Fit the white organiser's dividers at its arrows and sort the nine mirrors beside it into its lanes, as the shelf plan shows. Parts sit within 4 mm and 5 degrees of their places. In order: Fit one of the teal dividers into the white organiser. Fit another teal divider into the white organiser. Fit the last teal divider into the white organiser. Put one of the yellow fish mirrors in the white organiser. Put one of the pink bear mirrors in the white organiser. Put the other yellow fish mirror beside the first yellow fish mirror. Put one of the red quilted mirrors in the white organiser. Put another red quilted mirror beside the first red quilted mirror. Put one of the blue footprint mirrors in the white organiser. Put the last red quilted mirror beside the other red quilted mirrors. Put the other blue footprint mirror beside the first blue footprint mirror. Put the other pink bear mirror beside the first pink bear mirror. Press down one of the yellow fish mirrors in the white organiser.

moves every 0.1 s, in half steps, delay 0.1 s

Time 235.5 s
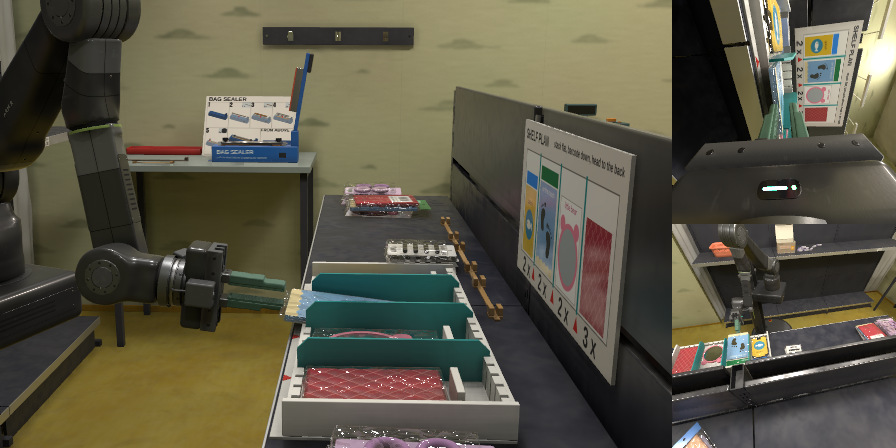C512 R486573487599512499512401500015e419478510

R510498503
R510496503
R510496503
R510498503
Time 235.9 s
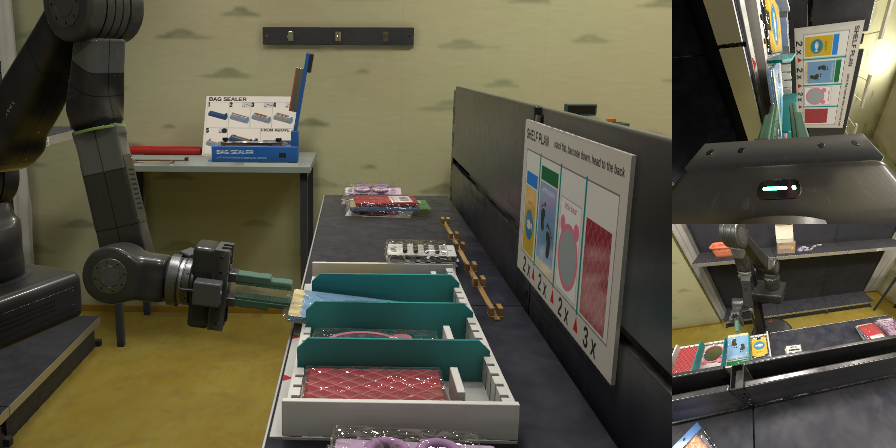C512 R488573487599512499512401500015e419478511

R510500503
R510498501
R510498503
R510500503
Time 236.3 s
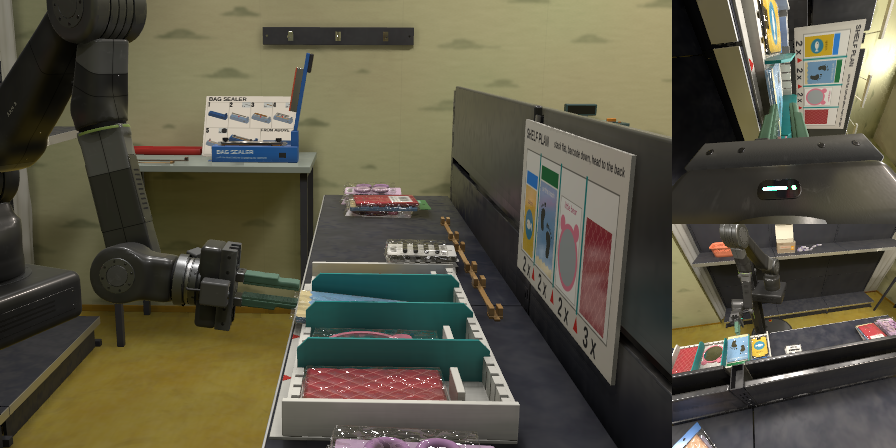C512 R490573487599512499512401500015e420478512

R510500503
R510500501
R510500501
R510502503
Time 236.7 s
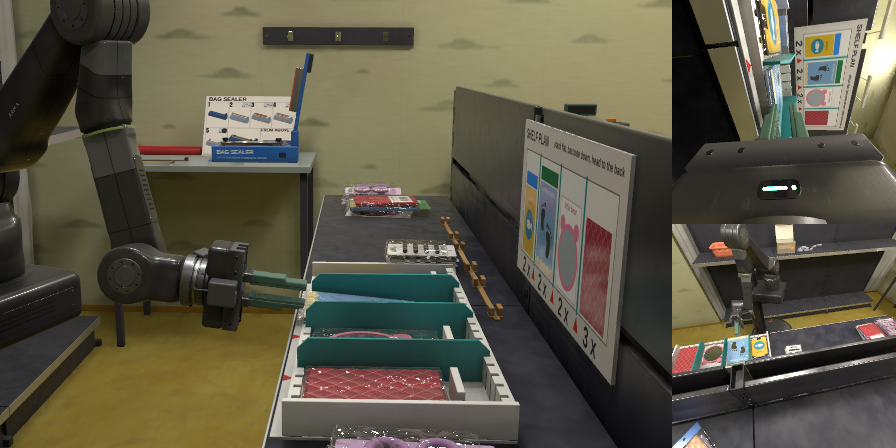C512 R493573487599512499512401500015e421479512

R510500503
R510498501
R510498501
R508498503
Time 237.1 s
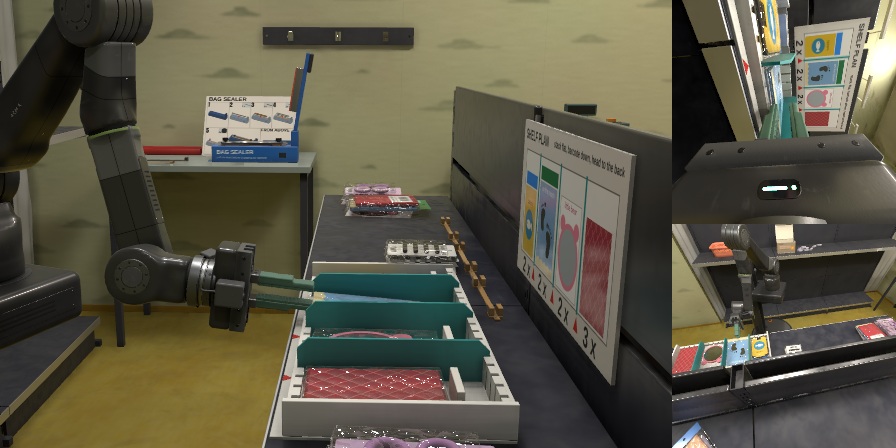C512 R495573487599512499512401500015e422479513

R506496504
hold
hold
hold
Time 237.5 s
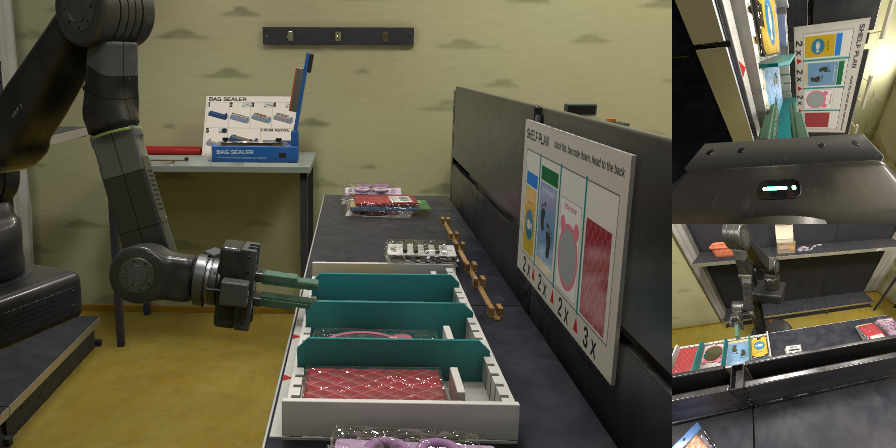C512 R496573487599512499512401500015e422479513

R492498501
R484494503
R471488508
R465484514
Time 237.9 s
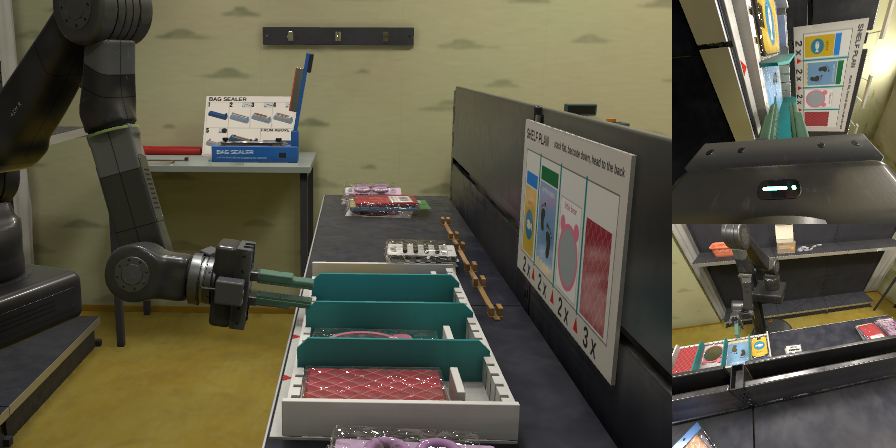C512 R493572488599512499512401500015e421478513

R470480530500500502500
R481480551500500502503
R495482576500498502500
R504484592500498502504
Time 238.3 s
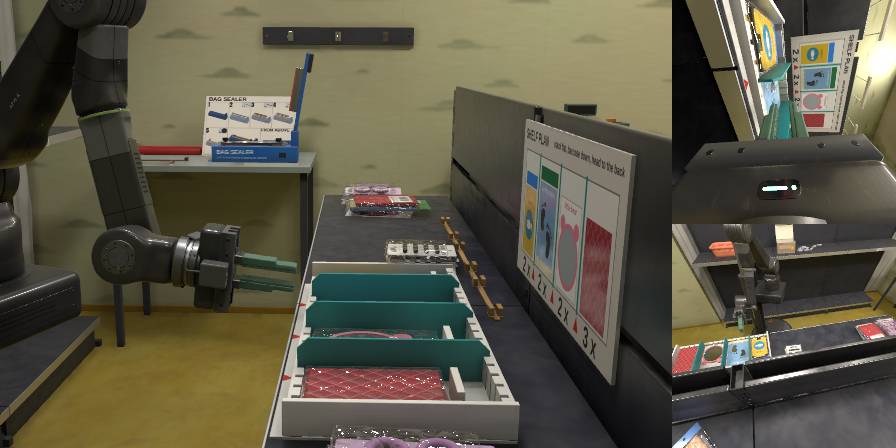C512 R488568498599514499514401500015e419472520

R509484601500498504500
R509484605500496504500
R509484603
R509484599500498502500
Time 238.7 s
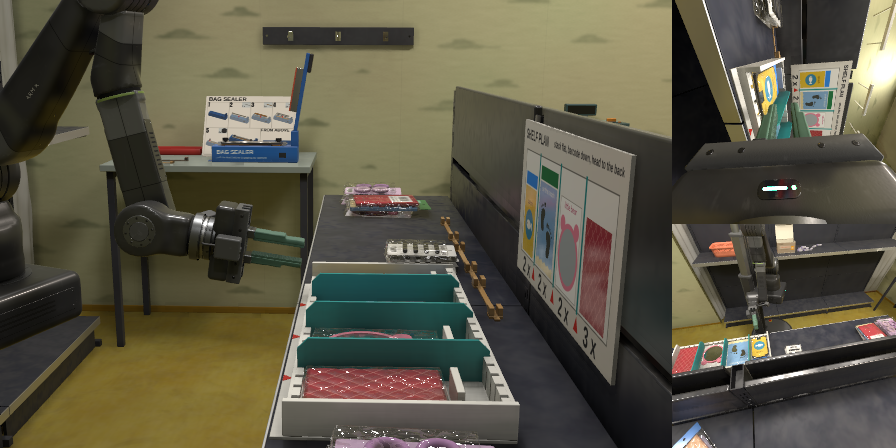C512 R490565520599516501516401500019e421466539

R513486599500498504500
R515486597500498504503
R519490598500498506500
R521494598500498506500
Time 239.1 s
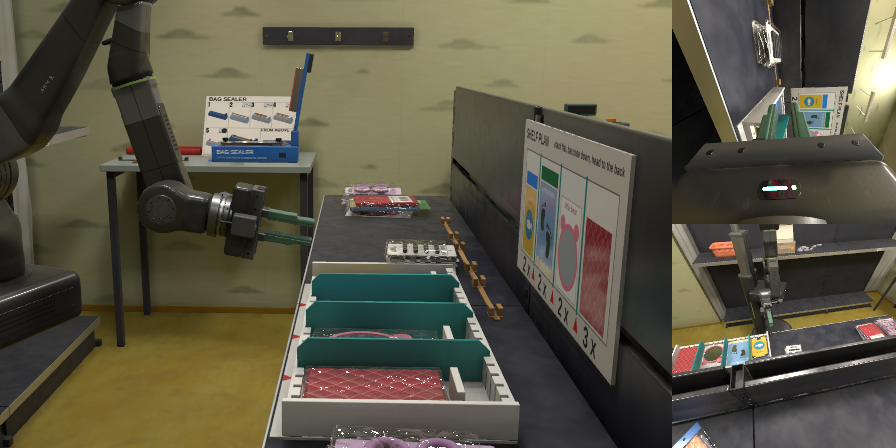C512 R494562541598519502519402501019e418462556

R519496600500498506500
R515496601500498506500
R515498599500498506500
R517502597500498506500
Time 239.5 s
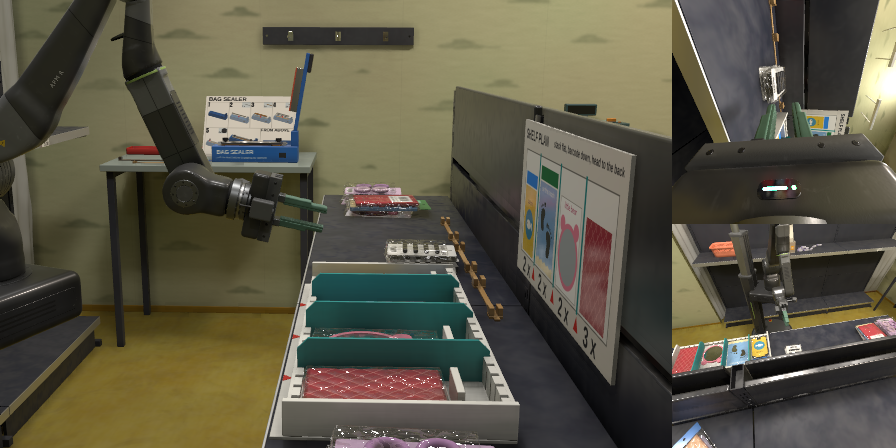C512 R498562563597523503523403501022e414460572

R519504600500498506500
R519502604500500506500
R521498606500500506500
R521498604500498506500
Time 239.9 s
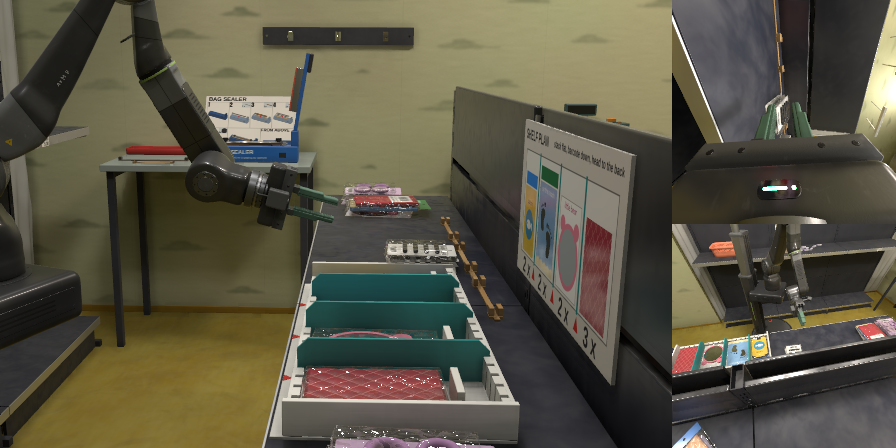C512 R503563585596528503528404501022e411460584

R521498598500498506500
R522500596500498506500
R519498598502498506500
R515496601502498506500
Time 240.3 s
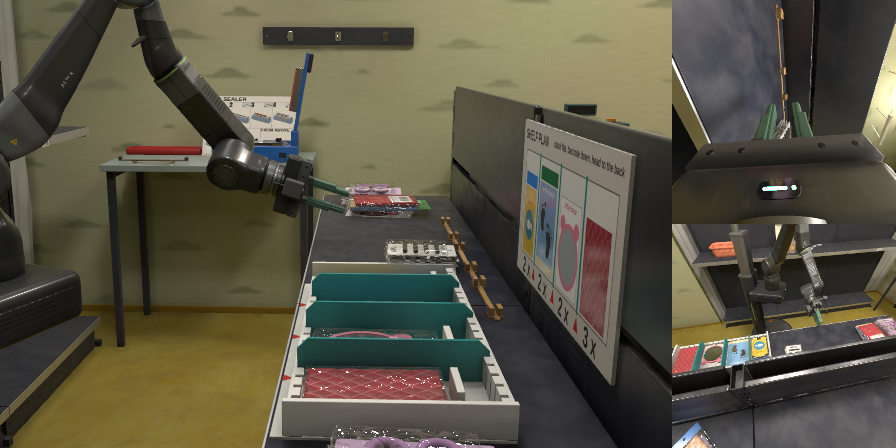C512 R507563607595532504532405502022e408461593

R513494599500498506500
R515496597500498506500
R520498596499498508500
R524496594500498506500
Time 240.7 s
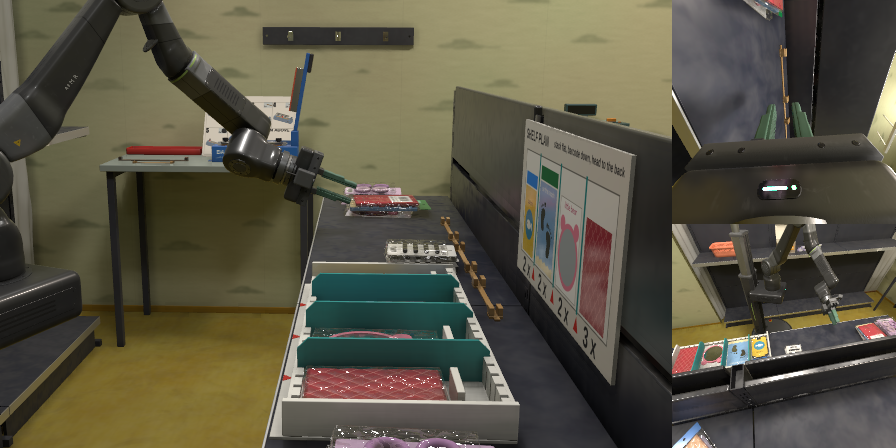C512 R511563629593536504536407502022e408464600

R522494596502498506500
R519494598502498506500
R525498598500498506500
R536504595500498506500
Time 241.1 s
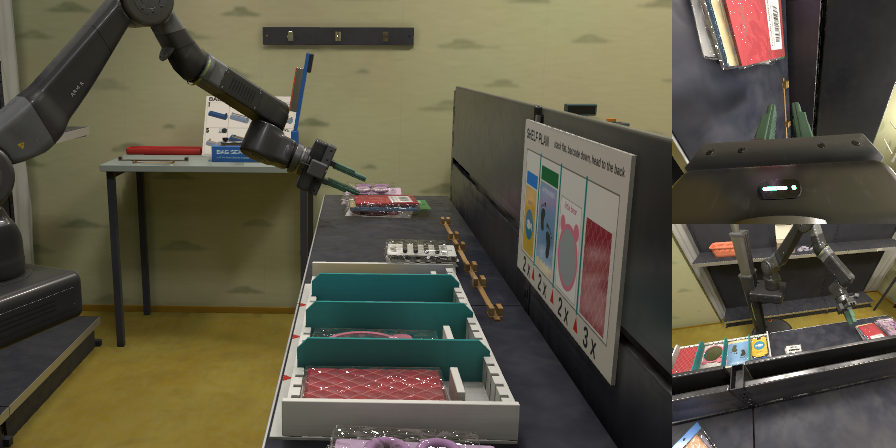C512 R517562650591541505540409503022e411471607

R542508587500498506500
R545510579500498506500
R541512571
R536512561502498504500
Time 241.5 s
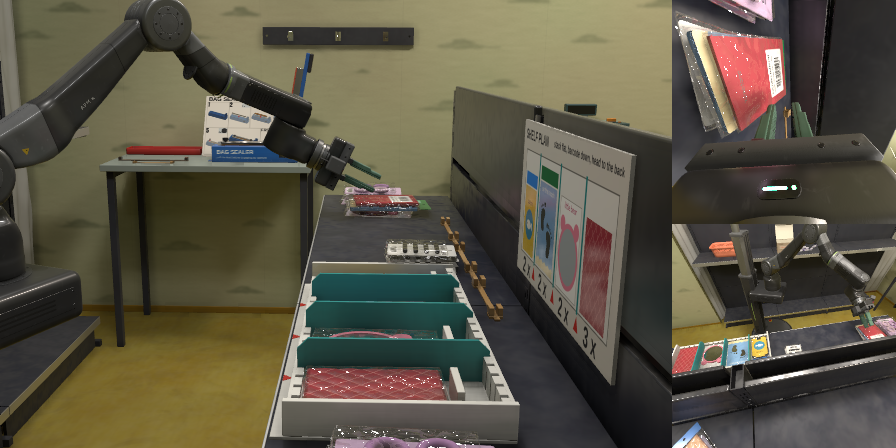C512 R526565668589544505544410503022e417483614

R527514542
R517516519500500500500
R506514506
R500508500500500500500
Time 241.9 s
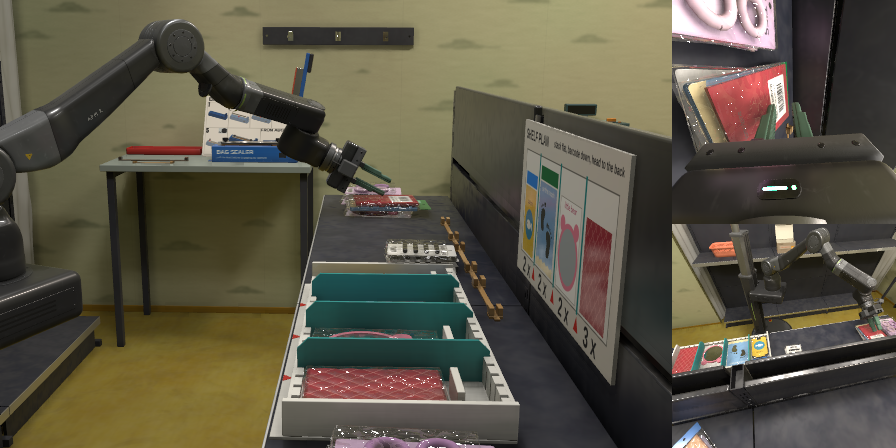C512 R531569675589546505546411503022e421490617

hold
hold
hold
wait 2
R496498496
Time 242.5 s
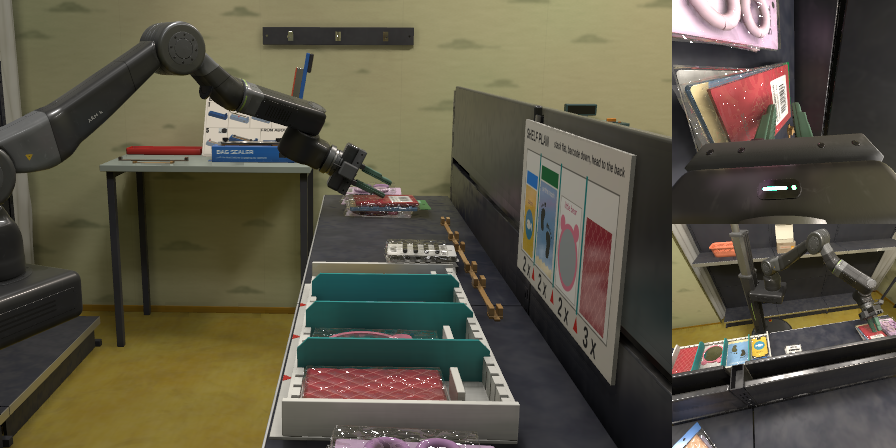C512 R531569675589546506546411503022e421491617

R496498494
hold
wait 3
R498498500
R498500500
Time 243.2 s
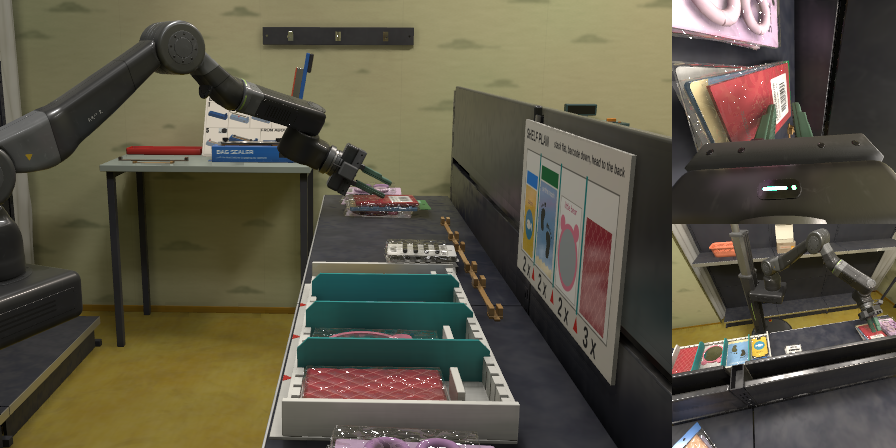C512 R531569674589546506546411503022e421490616

R496502500
R496502500
R498502500
R498504498
R498498498
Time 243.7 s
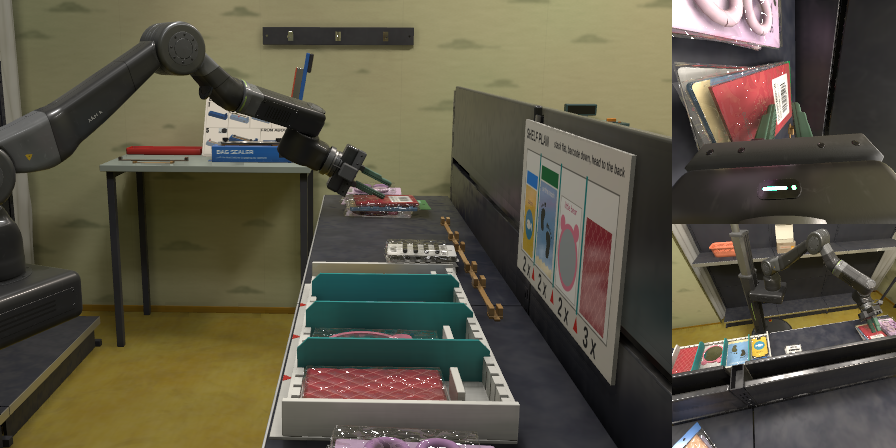C512 R531570674589546506546411503021e421491617

R498498498500500500500
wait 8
R496500498
R490500497
R484500497
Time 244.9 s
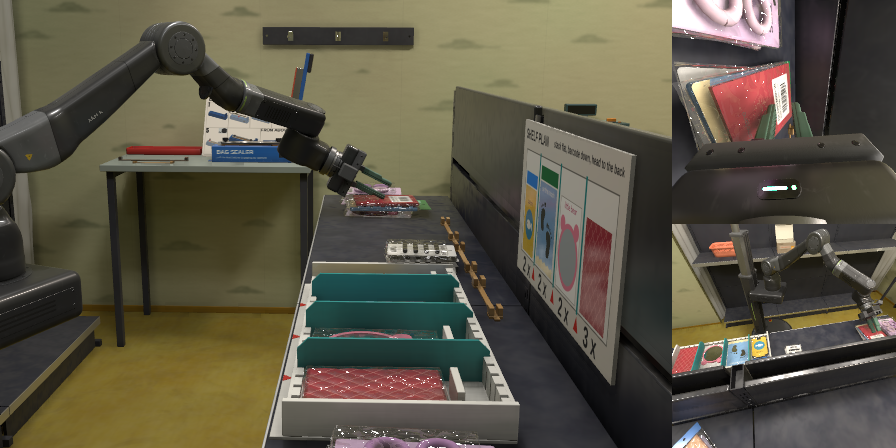C512 R531570674589546506545411503022e421490617

R480500497
R480500495
R478498495
R478500497
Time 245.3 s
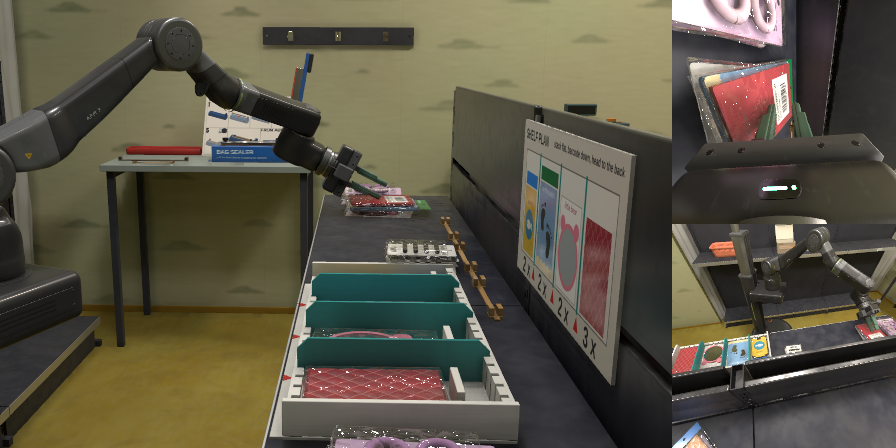C512 R527570673589545506545411503022e419487617

R478500497
R478498497
R478498497
R478500495
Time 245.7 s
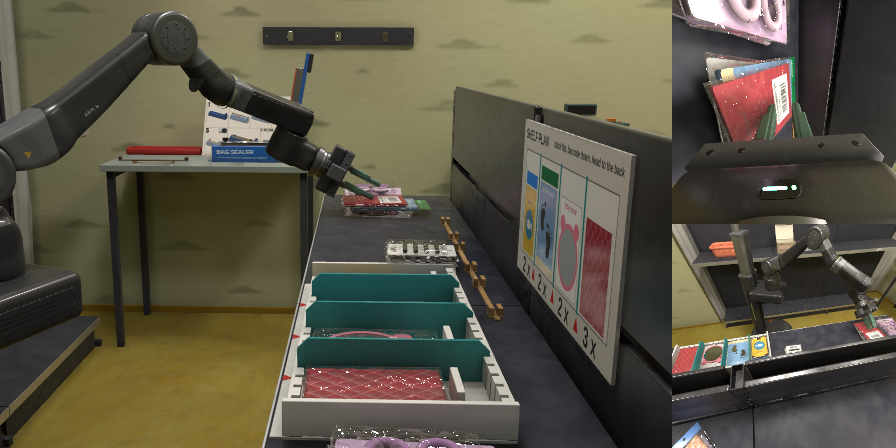C512 R523570673589546506545411503022e416485617

R480500495
R480498495
R478498497
R478500497
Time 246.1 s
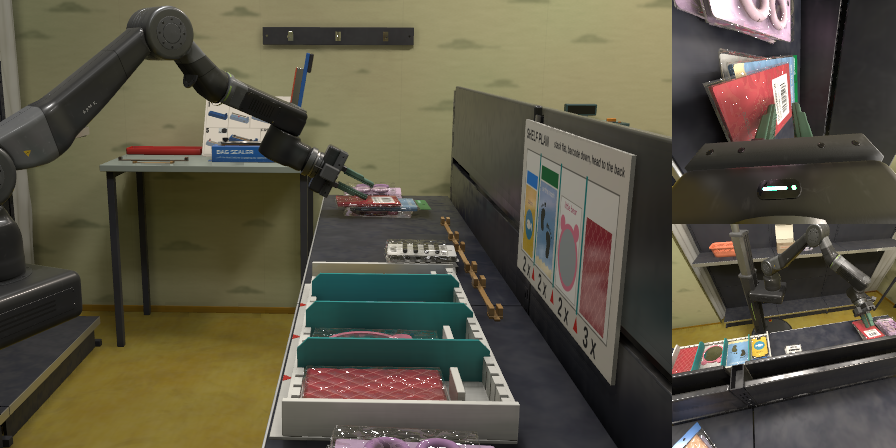C512 R519570672589546506545411503022e414483617

R482500497
R486498497
R490498497
hold
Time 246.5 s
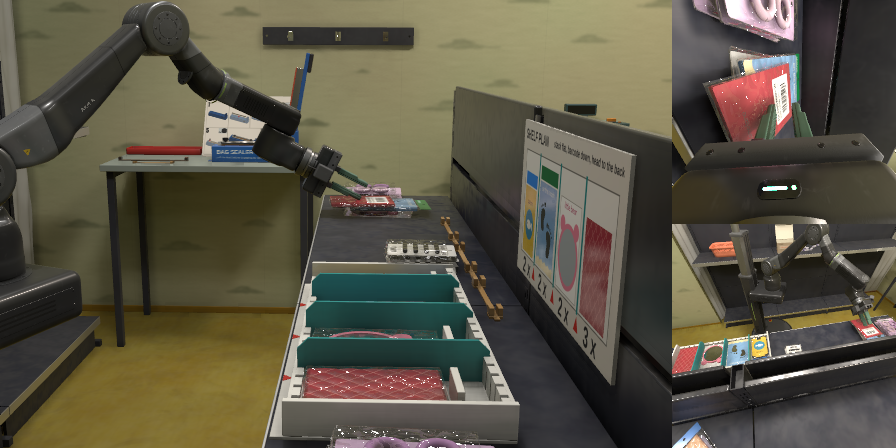C512 R516570671589546506546411503022e413481617

hold
R496494500
R496490502500502498500
R488486505500506494500
R479486511499514492500
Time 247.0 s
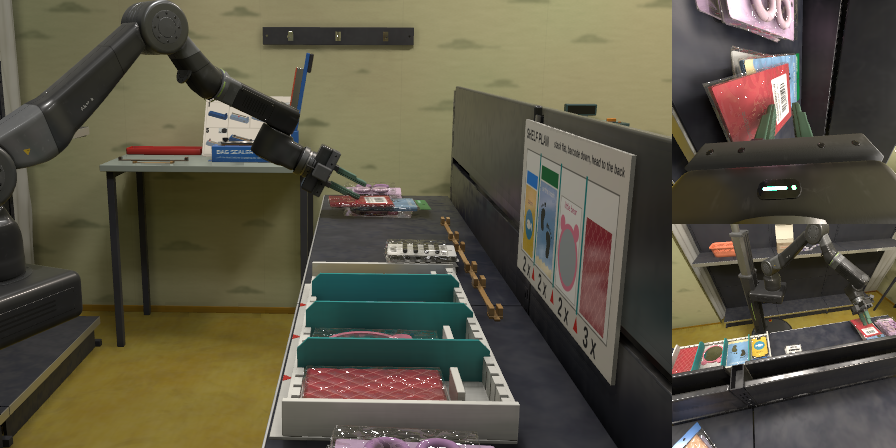C512 R516569671589545505545411503022e412481618

R469488518497522488500
R460494523495528484500
R456496525495530480500
R454494525495530480500
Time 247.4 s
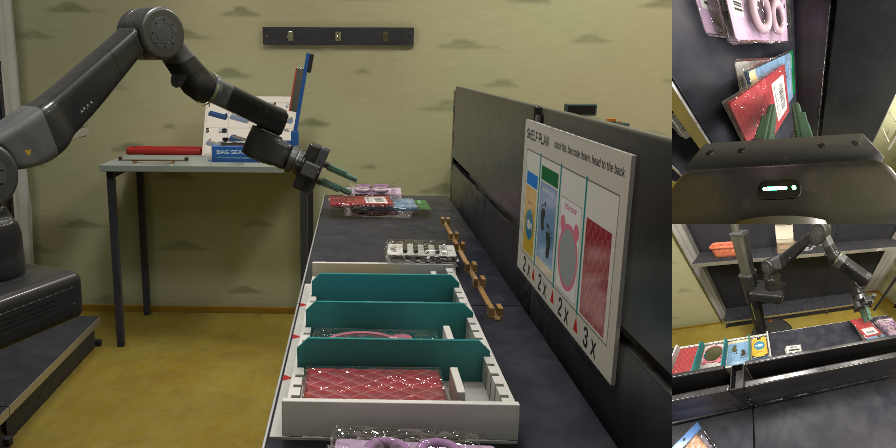C512 R509567676593536488536407498022e407487628

R452494525495530480500
R452496527495530480500
R454500525497530480500
R458504523497526482500
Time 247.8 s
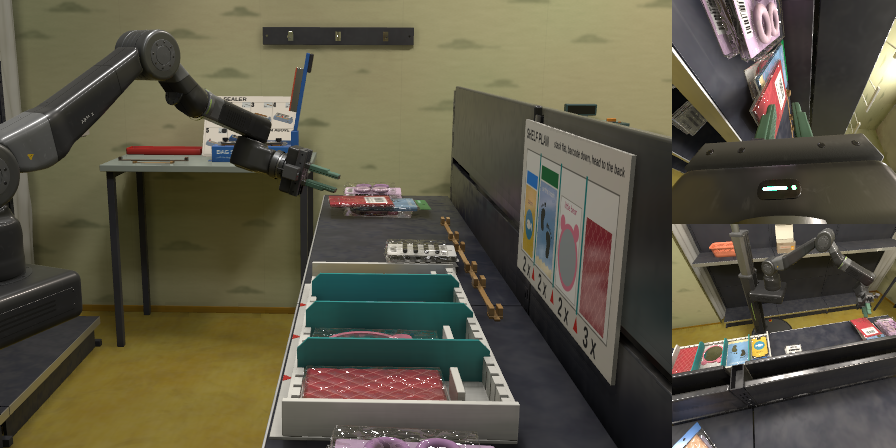C512 R499567681592521467521402494022e403499639

R467512514495518484500
R480520505493512483500
R490526499493506483500
R496528498493500485500
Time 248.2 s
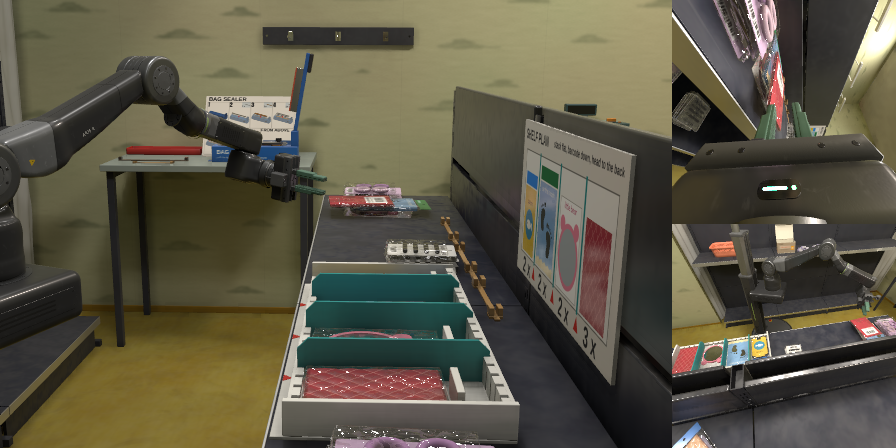C512 R494570684589509455508400496022e401511645

R500524498493500487500
R500518500497500492500
R498508500498500496500
hold
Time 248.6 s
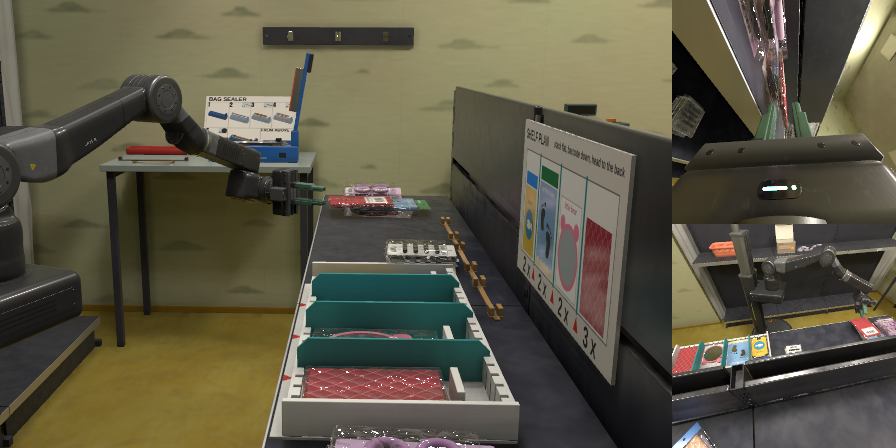C512 R494576684589500455500400500022e402517647

R498498498
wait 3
R500498498
R502498496
R506498494
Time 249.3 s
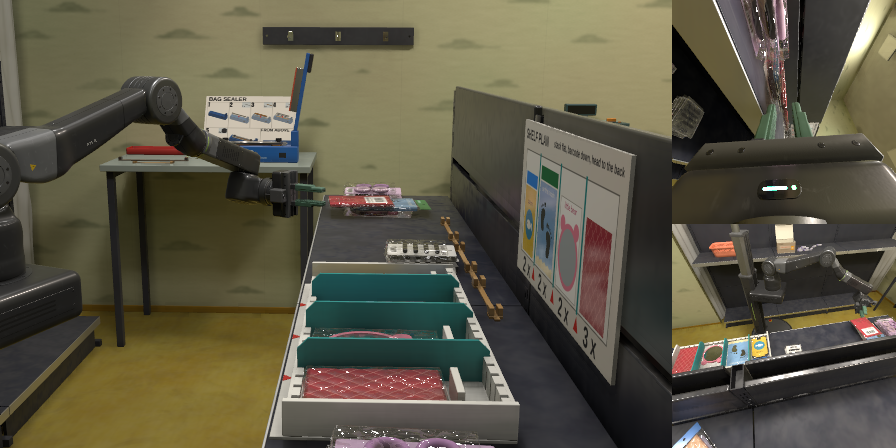C512 R494576684589500455500400500022e402517647

R508498495
R508498495
R509498493
R507498492
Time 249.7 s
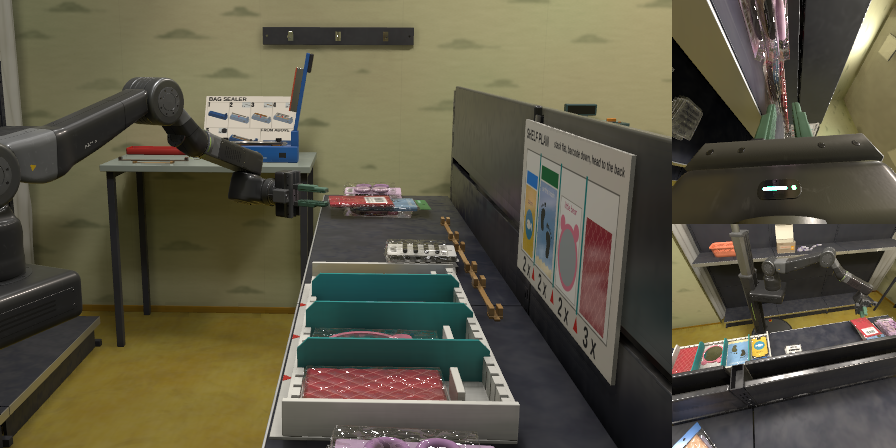C512 R496576683589500454500400500022e403517646

R506498494
R508498497500498500500
R508498495
R508498495
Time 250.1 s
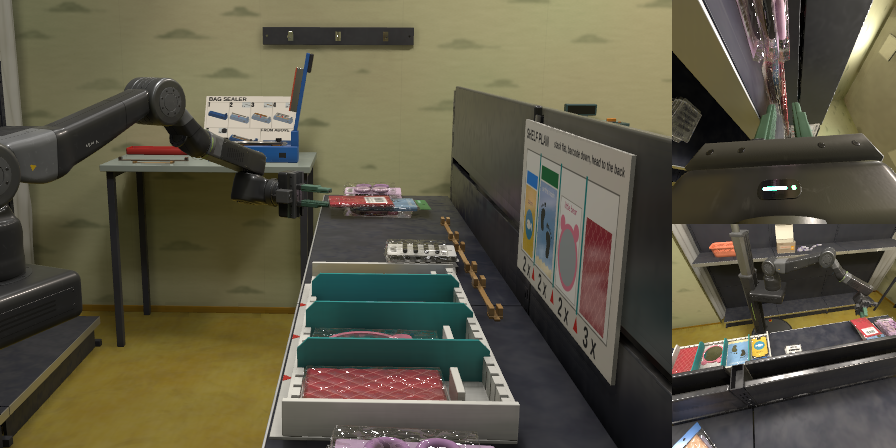C512 R498576682589500455500400500022e404517646

R508498495
R508500495
R507500492
R507498492
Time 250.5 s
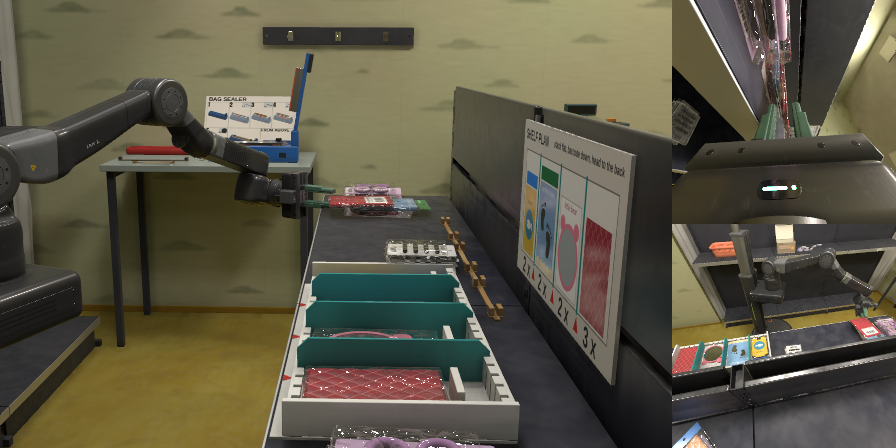C512 R500576681589500455500400500022e405518645

R508496495
R506496494
R504496494
R502496496
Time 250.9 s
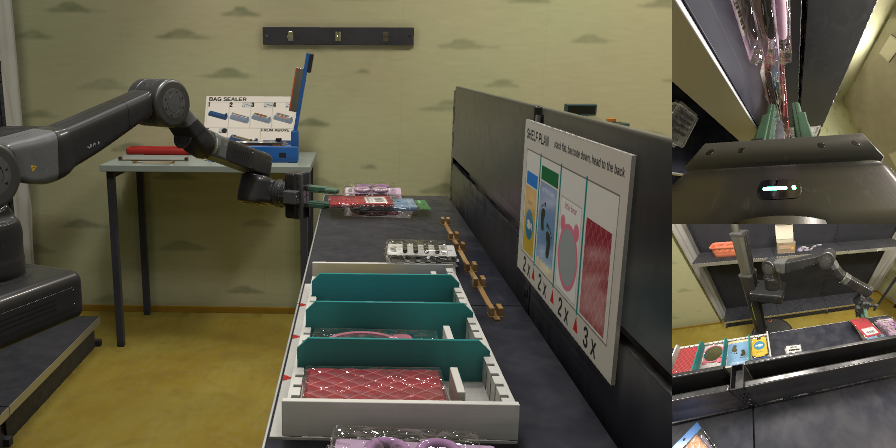C512 R502576680589500455500400500022e406518645

hold
R498498500
hold
hold
R498498498500500500494
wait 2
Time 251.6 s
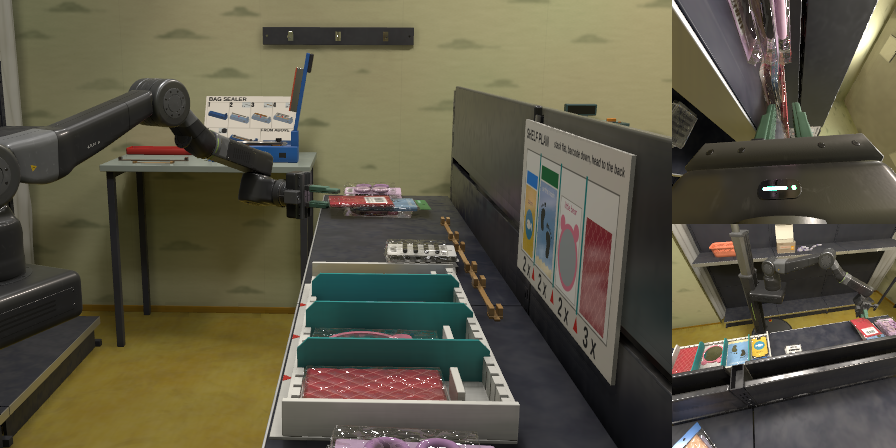C512 R502576680589500455500400500022e406518644

hold
R498498500500500500494
hold
R498498500500500500497
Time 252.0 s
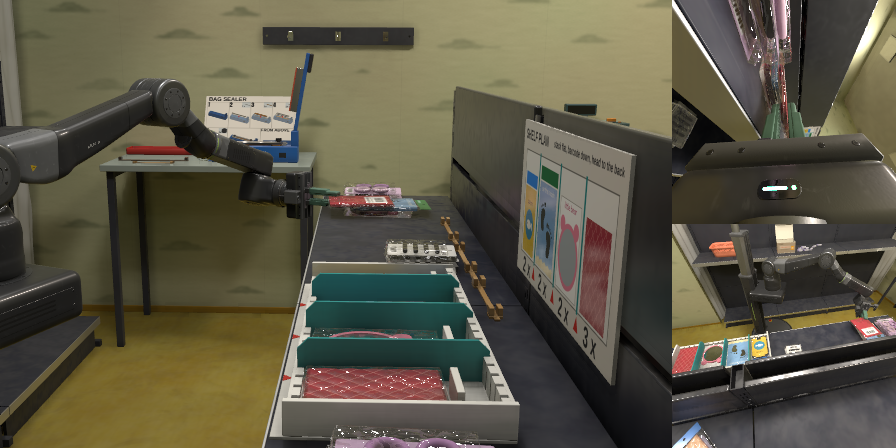C512 R502576680589500455500400500010e406518644

hold
hold
hold
R498498498500500500497
R498498498500500500504
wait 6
R496490498
R494482496
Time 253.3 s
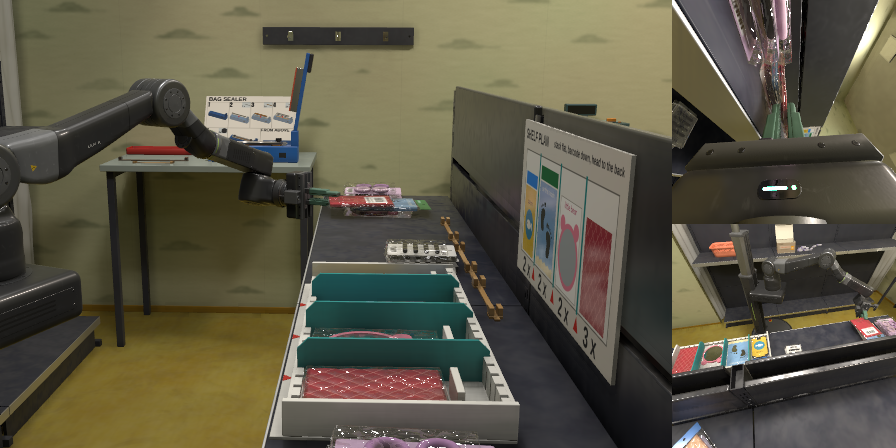C512 R502575680589500455500400500008e406517644

R492468493
R493460491
R487454483496502502500
R478452472490504505500
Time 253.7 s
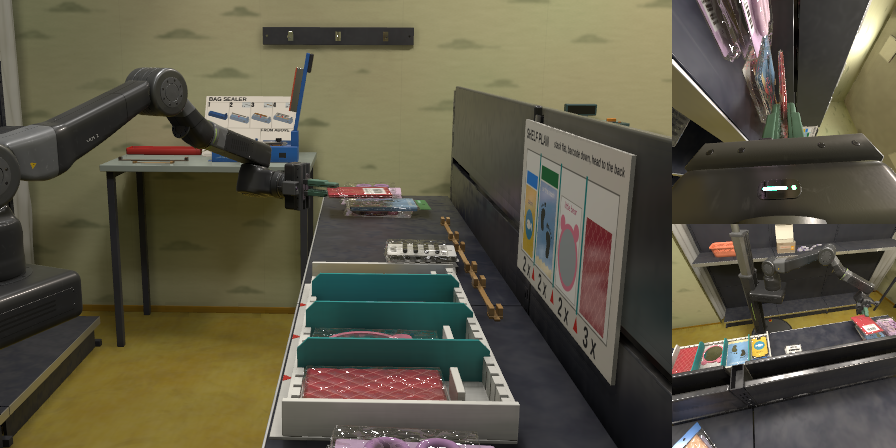C512 R501568678589500455501400501008e405510643

R471448458483504507500
R465448448477506510500
R470454446475506514500
R477462448473508516500
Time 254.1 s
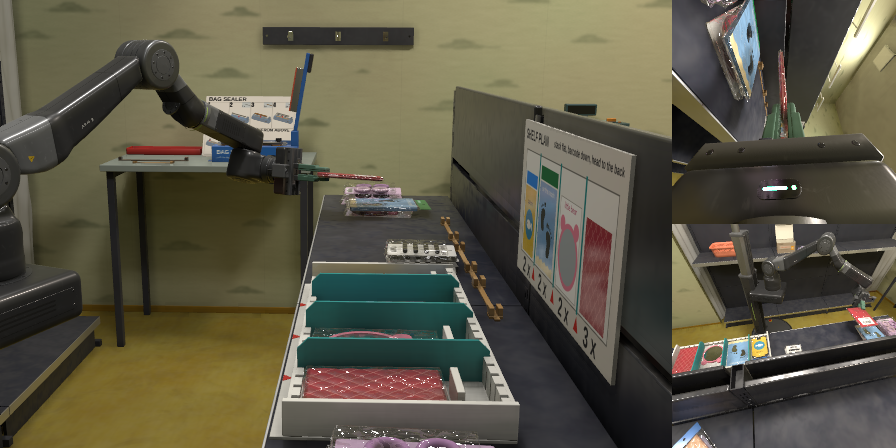C512 R495558668588500452510402516008e402495637

R485474455471508516500
R490484463471506518500
R492486465473506518500
R490486463473508518500
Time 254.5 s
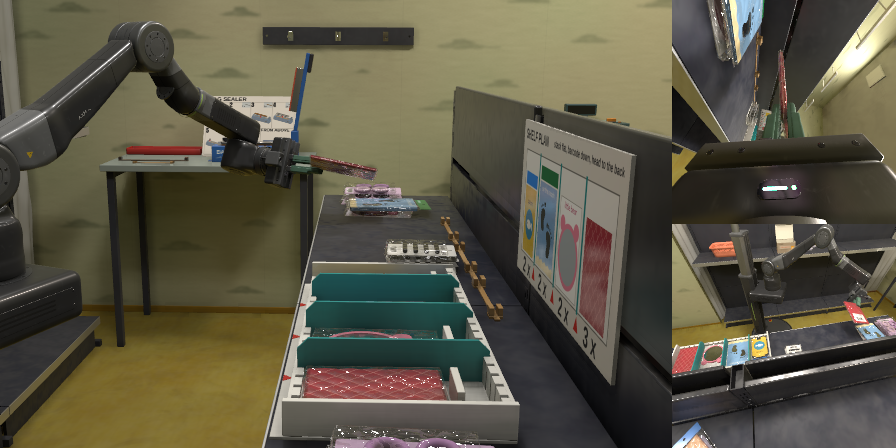C512 R493554660585501448524410536008e401488633

R490488463471508518500
R492490467471506518500
R492490467471506518500
R492486467473506518500
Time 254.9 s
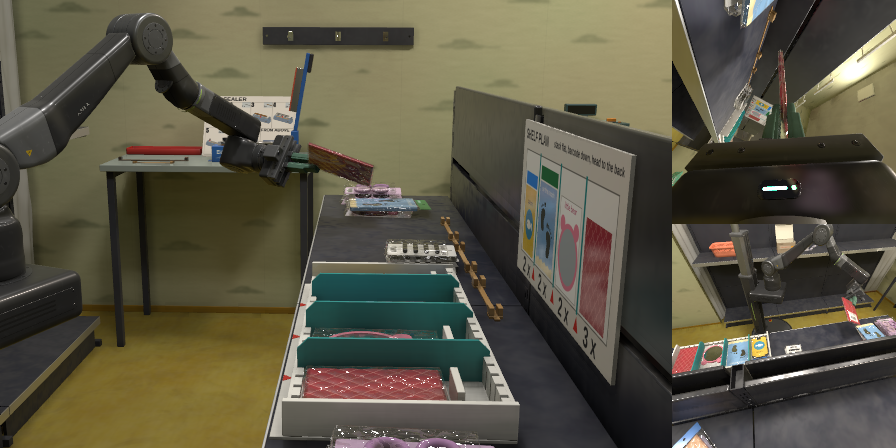C512 R491552652582501443538424553008e401485631

R492486465473508518500
R492486465473508518500
R492490465473506520500
R492494465473506520500
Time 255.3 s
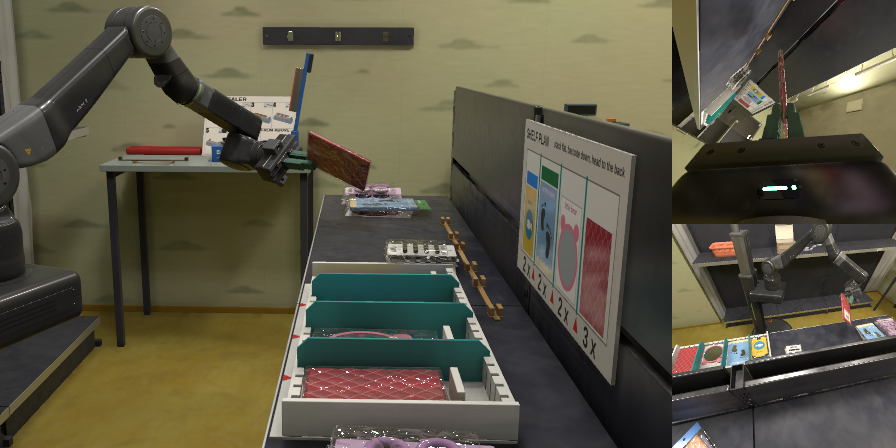C512 R490549645579501439550443565008e402482628

R492496463473506520500
R495498462474506522500
R497498462474506522500
R497498462474508522500
